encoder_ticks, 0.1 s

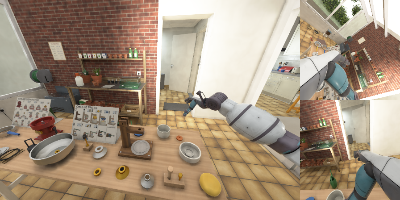R joints 67 62 -31 101 54 -52 73, 842 -403 299, 39 55 -74, 85 -52 7, 119, tips 21 -45 130, 30 160 130, 6 160 131. L joints 51 71 34 126 68 -82 120, 567 490 727, 80 -59 -12, -56 -81 20, 119, tips 21 13 152, 30 -130 154, 6 -130 154. Torso joints 461. Base. Camera 217 -17 674, 90 -17 -40, -18 -98 0
2807,2756,1692,3196,2666,1452,2884,119,21,-45,130,30,160,130,6,160,131,2626,2854,2430,3476,2819,1121,3408,119,21,13,152,30,-130,154,6,-130,154,461,0,0,2048

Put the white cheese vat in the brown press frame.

2823,2748,1678,3190,2692,1423,2883,119,21,-45,130,30,159,131,6,160,131,2628,2856,2430,3475,2821,1121,3409,119,21,13,152,30,-130,154,6,-130,154,460,0,0,2048
